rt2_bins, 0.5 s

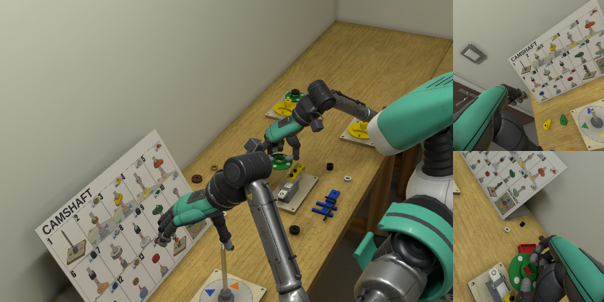R 514 -64 127, 0 0 -100, 86 52 0, 17, tips 17 24 106, 17 68 108, 6 45 63, -10 43 56, -22 41 51. L 408 433 303, 0 0 -100, -97 -26 0, 96, tips 15 12 123, 21 -106 124, 4 -106 125, -13 -107 122, -28 -104 102. Base. Camera -103 1050 1059, 47 -67 -57, -83 -55 -4

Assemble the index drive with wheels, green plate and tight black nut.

0 130 56 130 128 128 101 249 128 128 128 128 128 128 128 128 128 128 128 128 128 128 128 128 128 128 128 128 128 0 128 128 128 128 128 128 128 128 128 128 128 128 128 128 128 128 128 128
